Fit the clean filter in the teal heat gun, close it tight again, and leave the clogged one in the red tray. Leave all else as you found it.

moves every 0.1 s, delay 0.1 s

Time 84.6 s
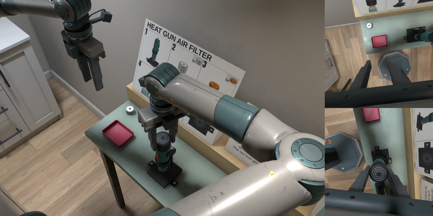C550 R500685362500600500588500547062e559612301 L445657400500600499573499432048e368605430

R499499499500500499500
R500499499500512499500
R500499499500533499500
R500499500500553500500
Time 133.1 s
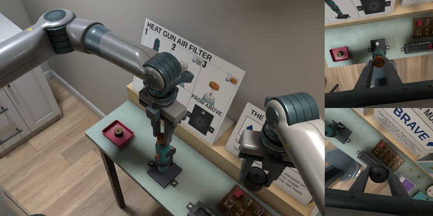C550 R558667323500600500598500478051e568608239 L499678362500600500573500432034e428615408

L498506500
L498506500
L499505500
hold
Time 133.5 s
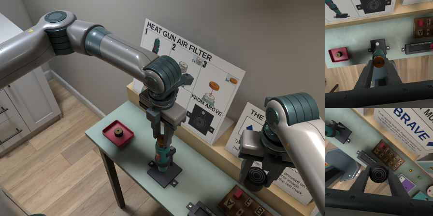C550 R558668323500600500598500478051e568608239 L499680362500600500573500432034e428616408

hold
hold
L498500499500500500514
hold
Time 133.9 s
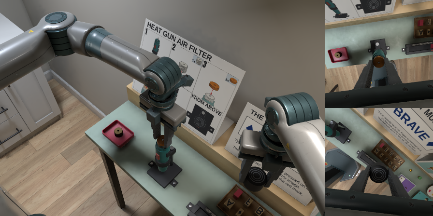C550 R558667323500600500598500478051e568608239 L499681362500600500573500432035e428616408

hold
hold
R492498503500498500500 L499491500
R481498511500495500500 L499478501
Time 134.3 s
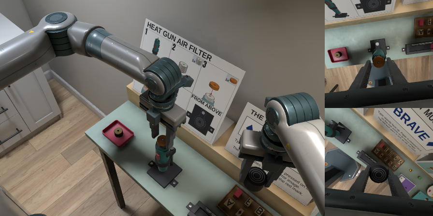C550 R557667323500600500598500478051e568608239 L499681362500600500573500432048e428616408

R467498520500490500500 L489469508
R455498529500487500500 L472470518
R447498535500484500500 L455476529
R443498538500483500500 L443482536
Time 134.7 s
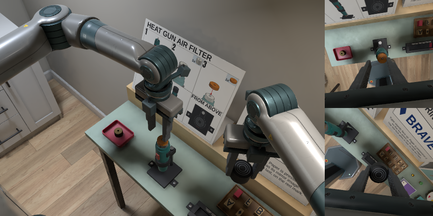C550 R546667331501600500600500491051e569607250 L493672366500600500573500432048e421611413

R440499540500482500500e498493560 L437486541e440492533
R440499540500482501500 L437488542
R439499540500482501500 L437489542
R439498541500482501500 L438490542
